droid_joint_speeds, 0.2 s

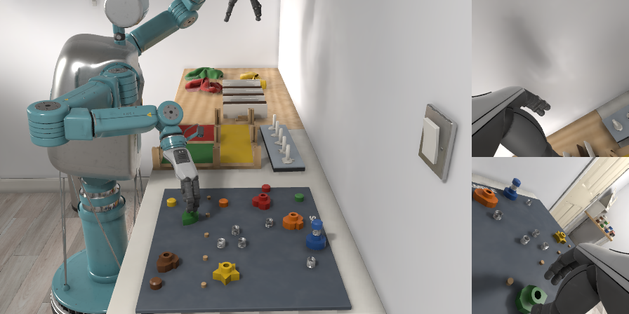R joints 105 129 -96 140 47 -90 95, 246 -578 63, 0 -3 -100, 12 -99 3, 42, tips 15 18 124, 21 75 126, 4 76 125. L joints 128 12 -55 73 66 -115 51, 561 81 413, 0 0 -100, -100 0 0, 96, tips 15 12 123, 21 -106 124, 4 -106 125. Torso joints 181. Base. Camera 103 -1614 652, 23 88 -41, 97 -25 0

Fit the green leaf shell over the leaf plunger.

[-0.01, 0.01, -0.03, 0.01, -0.02, 0.02, 0.02, 0.56, 0.000, 0.000, 0.000, 0.000, 0.000, 0.000, 0.000, 0.000, 0.000, 0.00, 0.00, 0.00, 0.00, 0.00, 0.00, 0.00, 0.00, 0.000, 0.000, 0.000, 0.000, 0.000, 0.000, 0.000, 0.000, 0.000, 0.000, 0.000, 0.000, 0.00]
